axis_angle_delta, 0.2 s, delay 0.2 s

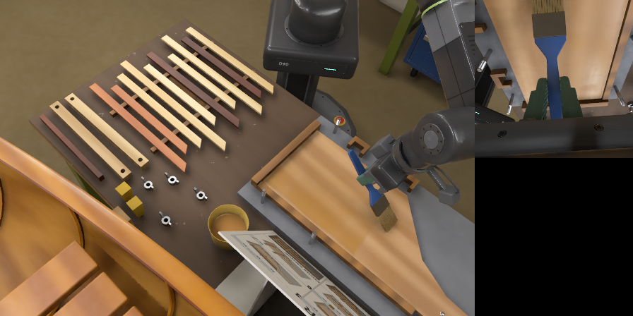R 600 107 128, -20 -27 -94, 80 -60 0, 15. Base. Camera 1040 -97 846, -52 -6 -85, -14 99 2

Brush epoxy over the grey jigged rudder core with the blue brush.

position: -4.2 -6.0 -0.1; rotation: -0.70 0.70 -0.14 0.3; gripper: 0.0
base: 0.0 0.0 0.0
